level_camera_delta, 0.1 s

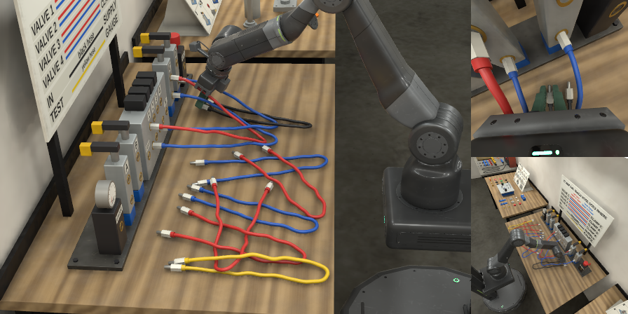R -146 995 1828, -41 89 20, 45 0 89, 13. Base. Camera 1025, -3 54 84, 100 5 0

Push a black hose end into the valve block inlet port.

R500512499500500500487 B500500500
